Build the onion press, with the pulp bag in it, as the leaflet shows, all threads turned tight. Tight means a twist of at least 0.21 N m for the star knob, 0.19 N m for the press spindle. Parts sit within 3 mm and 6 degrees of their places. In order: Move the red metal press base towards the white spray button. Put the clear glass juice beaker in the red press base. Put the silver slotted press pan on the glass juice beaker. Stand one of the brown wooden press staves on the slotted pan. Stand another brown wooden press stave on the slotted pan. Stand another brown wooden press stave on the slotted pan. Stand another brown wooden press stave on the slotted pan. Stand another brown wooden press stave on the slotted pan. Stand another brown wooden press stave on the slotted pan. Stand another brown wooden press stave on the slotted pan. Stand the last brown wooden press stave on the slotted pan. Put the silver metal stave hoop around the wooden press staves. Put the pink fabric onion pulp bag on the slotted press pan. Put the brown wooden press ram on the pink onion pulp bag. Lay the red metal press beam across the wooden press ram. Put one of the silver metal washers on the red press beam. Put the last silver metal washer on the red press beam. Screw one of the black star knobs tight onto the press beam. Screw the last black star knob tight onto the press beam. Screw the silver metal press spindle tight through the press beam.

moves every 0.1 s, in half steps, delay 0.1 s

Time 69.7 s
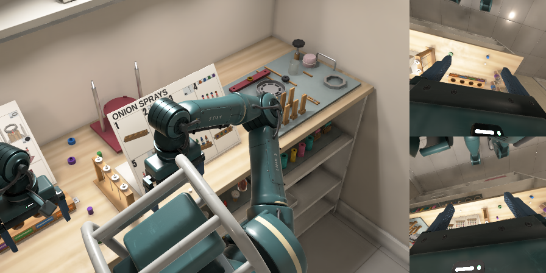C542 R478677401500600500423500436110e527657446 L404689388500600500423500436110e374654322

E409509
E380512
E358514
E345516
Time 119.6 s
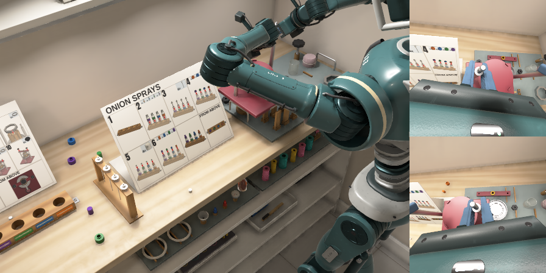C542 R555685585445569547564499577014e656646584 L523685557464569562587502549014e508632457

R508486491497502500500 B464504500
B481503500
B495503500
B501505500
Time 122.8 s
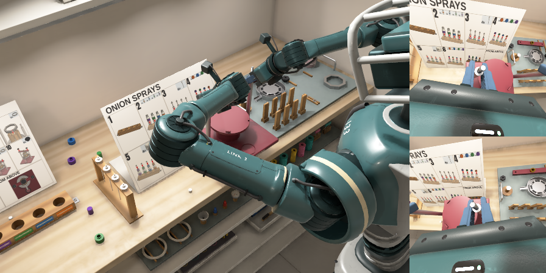C542 R526694531446570547565499576015e627654530 L494695504464569563587501548015e479640404

R505524494e503534500 L505524494e500534497
R505522494e503532500 L505522494e500532497
R505522494e503530500 L505520494e500532497
R504520495e503530500 L505520494e501530496
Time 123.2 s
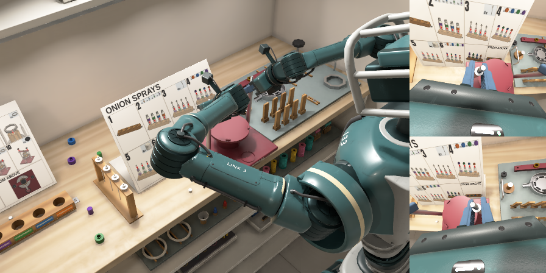C542 R526702531446570546564499576015e627662530 L494702504464570562587501549015e479648404

R505524494e501534498 L505522494e501534496
R505528494e501538498 L505528494e500538497
R504524495e501534498 L504524495e500536497
R504512495e501528498 L504512495e502528494
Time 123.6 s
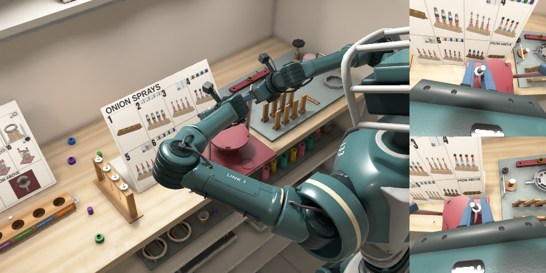C542 R526710531446570546564499576015e627670530 L494710504464570562587501549015e479656404

hold
hold
hold
hold
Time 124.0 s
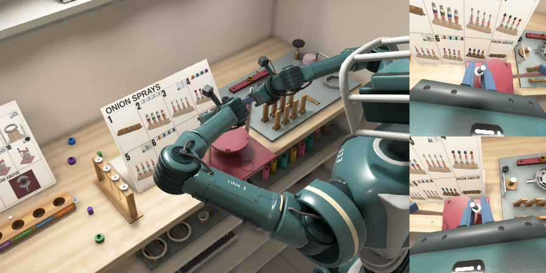C542 R526711531445570547564499576015e627672530 L494711504464569563587501549015e479658403

hold
L505490494
R505490494497500500500 L505490494501500498500
R506494492 L506494492500500497500
R506496492496502499500 L506496492498500496500
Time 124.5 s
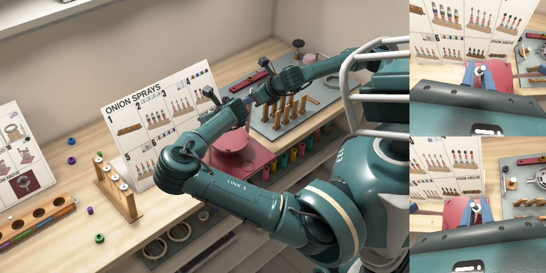C542 R526711531446571546564500577015e627672530 L494712503465570562587501549015e479658403

R506496492496500499500 L506496492
R506496492496500499500 L506496492498498496500
R506496492 L506494492
R506494492496500499500 L506494492498500496500
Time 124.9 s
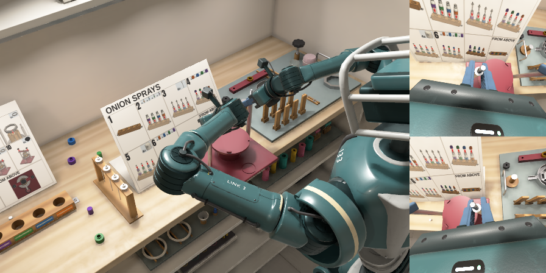C542 R527713530447572544564500577015e627673530 L494714503466572560587501549015e479659404

R506494492 L505494494
L505494494
hold
R505488494497500500500
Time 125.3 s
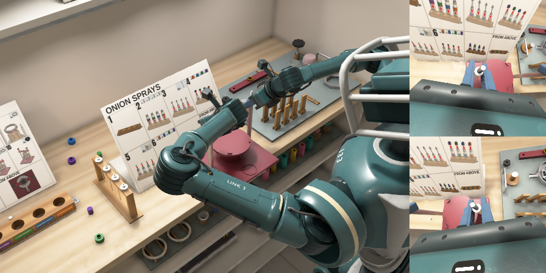C542 R527714530448573544564500577015e627673530 L495715503467573560588500548015e479659404

hold
hold
hold
hold
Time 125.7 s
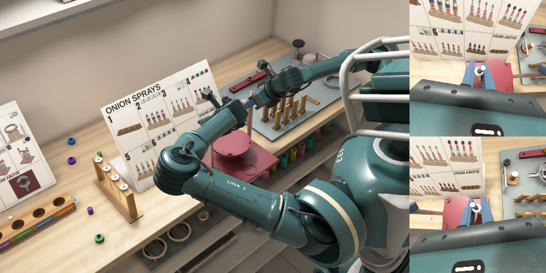C542 R527714530448574543564500577015e627673530 L495715503467573560588500548015e479659404

L502488494500498497500
hold
hold
R504488495
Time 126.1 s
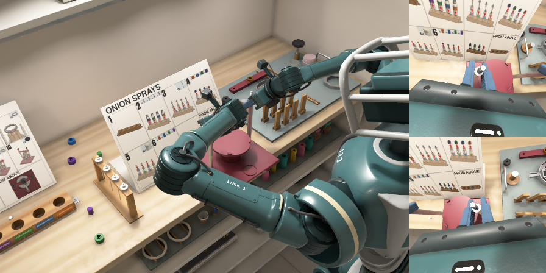C542 R527714530448574543564501577015e627673530 L494715503467573560588500548015e479659404

R505490497 L502490494
R505492497 L504492495
R505494497 L503494497
R505494497 L501494496
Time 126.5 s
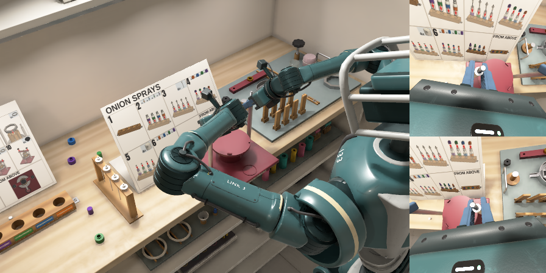C542 R527715530448574543564501577015e627673530 L494715503467573560588500548015e479659404

R504494495 L502494494
R504494495 L502494494
R504494495 L502494494
R504494495 L503494497
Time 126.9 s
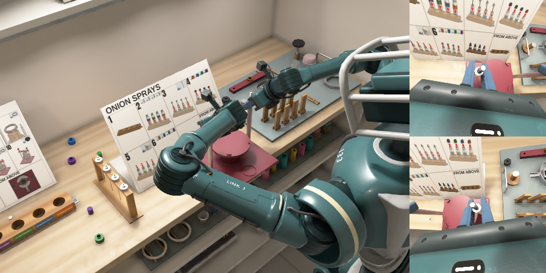C542 R527716530448574543564501577015e627674530 L494716503467573560587500548015e479660404

R505496497 L503496497
R504498498 L503498497
hold
hold
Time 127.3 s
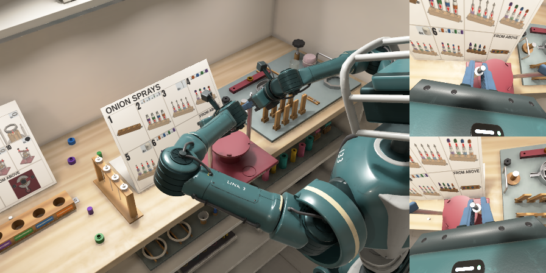C542 R527716530448573543564500577015e627674530 L494716503467573560587500548015e479660404

R504500498 L503500497
R504502498 L503504497
R503504500 L501504498
R503506500 L501506498
hold
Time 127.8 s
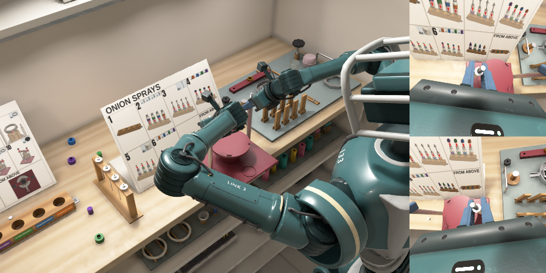C542 R527716530447573544564500577015e627674530 L494716503466572560587500548015e479660404

hold
R500514503498500499530 L499514502498500499530
hold
R500514500
hold
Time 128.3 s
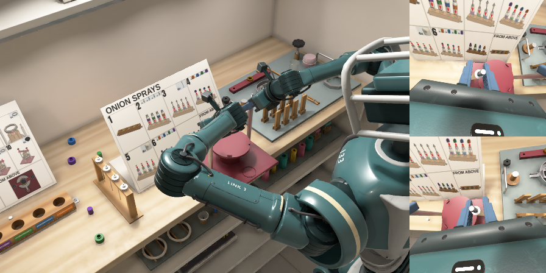C542 R527717530448573544564500577032e626675531 L494718503466572560588501548031e479661405

hold
hold
hold
hold
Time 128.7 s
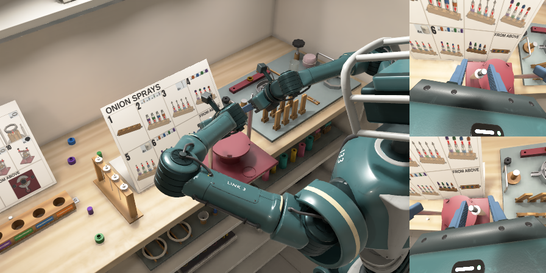C542 R527718530448573543564500577045e626675530 L494718503467573560587500548045e479661405

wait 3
R499502502 L499502502
R497504503 L497504503
R497504503
hold
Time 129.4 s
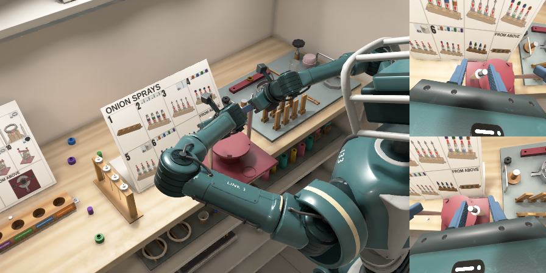C542 R527718530448573543564500577045e626676530 L494719503467573560587500549045e479662405

hold
R508488494500500500504 L506484487500500500504
R516478487500500500503 L514468473500500500511
R521470484 L518458463
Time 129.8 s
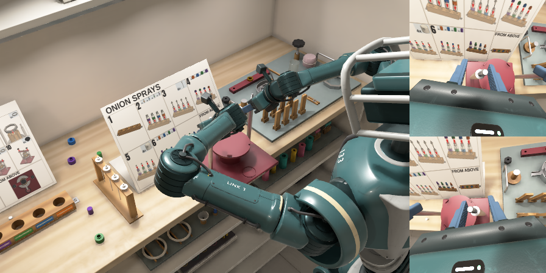C542 R527717530448574543564500577049e627675531 L494717502467573560587500548049e478660403

R522468482 L515462456500500500509
R527466483 L511464452502504501500e495482449
R531468484500500500503 L507470447504510501506
R536470491497502497500e528478500 L504476441509518502500
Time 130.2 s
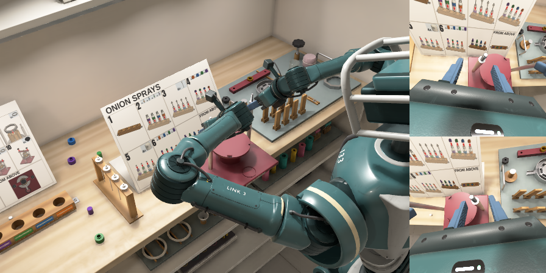C542 R533711526448573543564500577048e632672531 L498709492467572561588500547067e477657392

R541474497495504493500 L501484439513524503506
R545480505492504491503 L495492437515528504500
R548488511487504487505 L492498434516530503506
R550492518486506486500 L490498433516530503500
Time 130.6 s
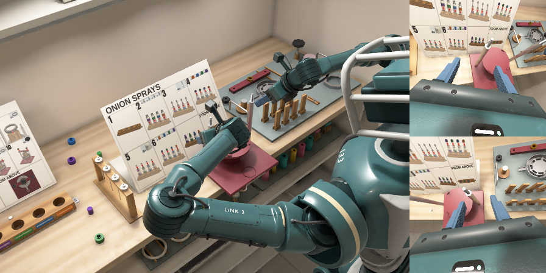C542 R542706526452578541566501575056e639668531 L497706479478565573595499530079e475665369

R552494519486508486500 L489500431515528504506
R554496523489508486500 L490502433515528504500
R555496524489506486504 L490502433516528503505
R554498526486506486500 L487502433516528503500
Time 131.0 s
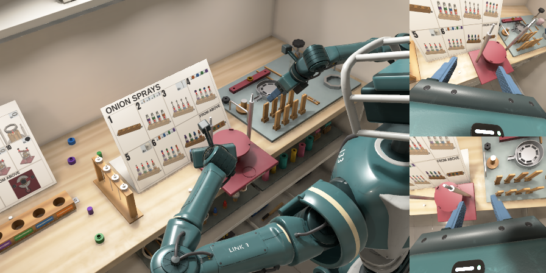C542 R553705530463586536570501572059e646668530 L495706464493556583600499509091e483677343

R553500527486506486500 L485504433514528501503
R547502531489506488500 L483506435514528499500
R545504534490504490500 L482506436514530499504e559552440
R545508534490504490500e531500494 L482508436514530496500
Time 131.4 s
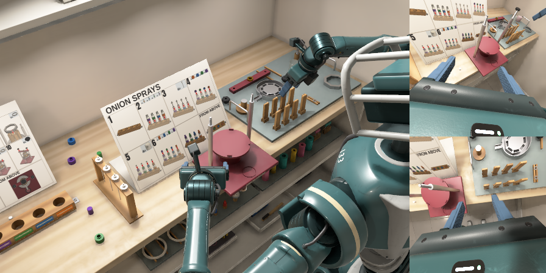C542 R563705536472592529573501569060e653669529 L492707450510546588599498490098e496689326

R543510535489504491504 L484508438514530496503e545550470
R542510537491506492500 L484508438514530496500
R544512538490506490500 L482510436515530494504
R541510538490504490500 L481510438515530494500
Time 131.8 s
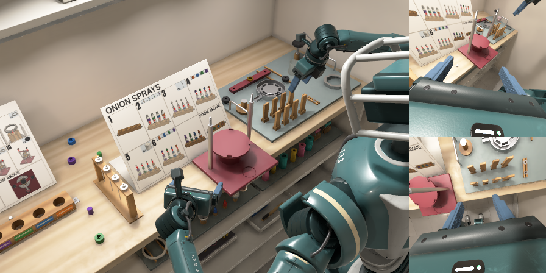C542 R573707544479595523575501566064e658670528 L488709437530536588595497469105e505698320

R539510537491504492500 L481510438515532497503
R538508533491504492500 L483510442513530497500e501516506
R534508531491504492503 L483508445511526496500
R530508527494504492500 L484508451510522498500
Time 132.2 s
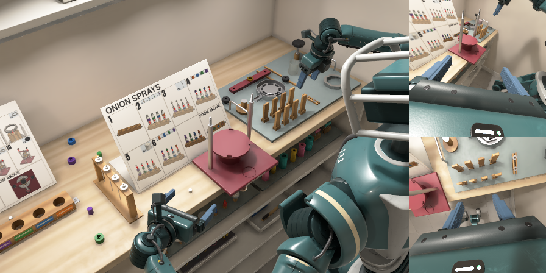C542 R581708552485598516577501564064e661671528 L484710424549525583586499450108e506702321

R525506523497502495496 L486508457507516498500
R516502515497502497500 L492504475504510498500
L498502490
hold
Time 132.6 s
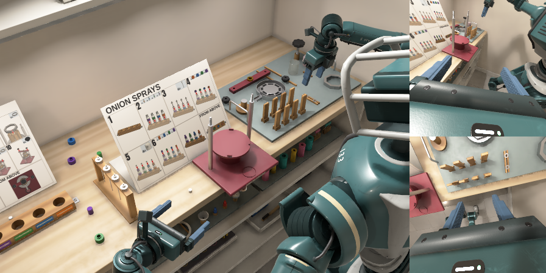C542 R585710555488598513578501563061e662671527 L482711416557520579581500442108e505702321

hold
R500500500
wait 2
Re501492498
Re502478494
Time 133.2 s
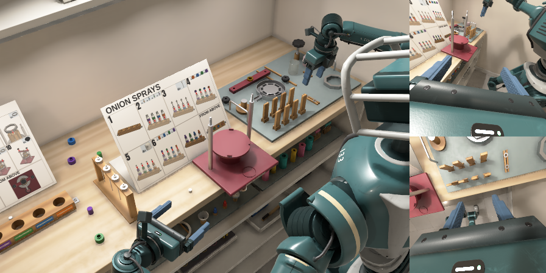C542 R585710556489599513578501562061e662671527 L482712416558520579581500441108e505702321

Re504466493
Re503460490
Re500458490
Re500460490
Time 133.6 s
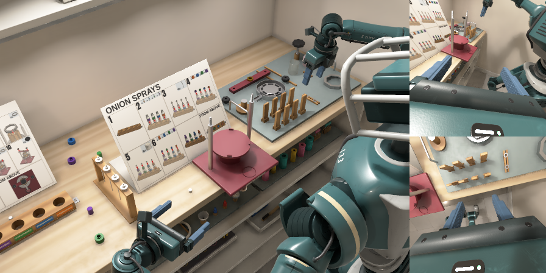C542 R585710556489599513578501562061e663663525 L482712416558520579581500441108e505703321

Re499458489
Re496456486
Re494456485
Re493454484
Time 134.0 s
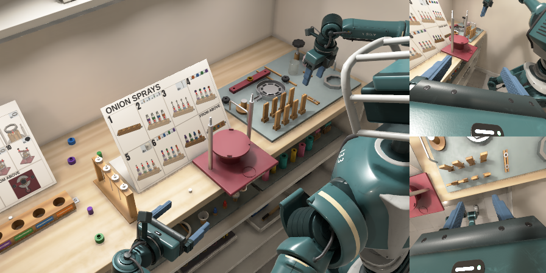C542 R585710556489599513578501562061e662654523 L482712416558520579581500441108e505702321

Re491454482
Re488454480
Re484452479
Re484460482
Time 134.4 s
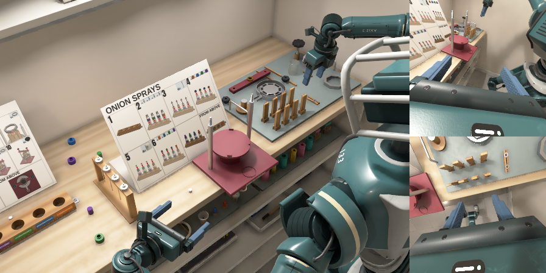C542 R585710556488598513578501562061e660644519 L482712416558520579581500441108e505702321

hold
hold
hold
B501499500
B506495500
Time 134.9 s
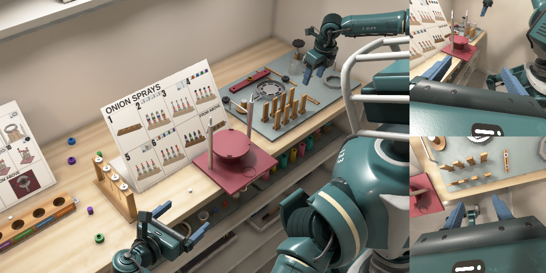C542 R585710556488598513578501562061e659641517 L482712416558520579581500441108e505702322

B513488500
B520481500
B526476500
B531471500
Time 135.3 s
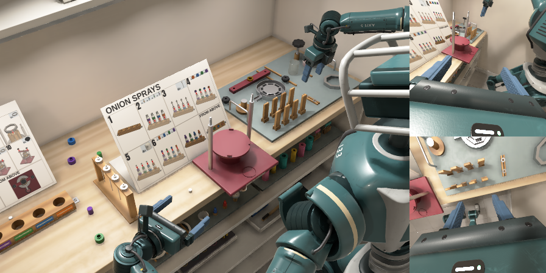C542 R586709562489598513578501562061e659641524 L482712422558520579581500441108e506702328

B535468500
B538465500
B539465500
B539464500
